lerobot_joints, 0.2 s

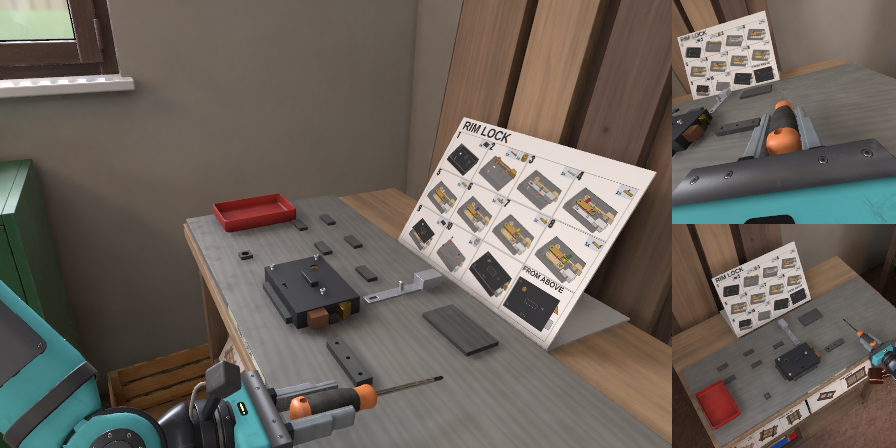R joints 45 -2 131 114 53 45, 627 -331 75, 99 4 -13, 4 -100 0, 33. Camera 464 -708 478, 37 84 -41, 92 -40 0
{"j1.pos": 44.5, "j2.pos": -1.7, "j3.pos": 130.7, "j4.pos": 114.4, "j5.pos": 52.6, "j6.pos": 45.3, "grip.pos": 30}

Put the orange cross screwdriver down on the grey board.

{"j1.pos": 44.6, "j2.pos": 1.2, "j3.pos": 132.6, "j4.pos": 120.9, "j5.pos": 57.3, "j6.pos": 38.1, "grip.pos": 21}
